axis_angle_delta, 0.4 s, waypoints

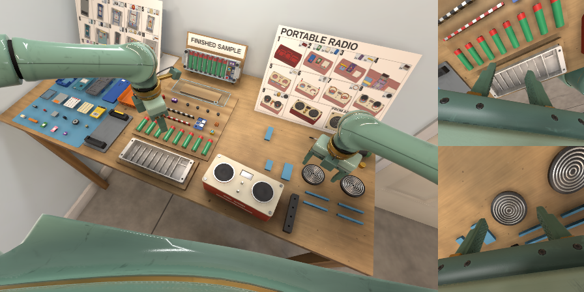R 436 -248 52, 1 0 -100, -49 -87 0, 84. L 468 256 140, 1 0 -100, -79 -62 -1, 50. Base. Camera 109 12 638, 52 9 -85, 17 -99 0

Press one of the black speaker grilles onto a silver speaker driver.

right position: 0.0 0.2 -0.6; rotation: -0.21 -0.98 -0.04 0.4
left position: 0.0 -0.1 0.0
base: 0.0 0.0 0.0
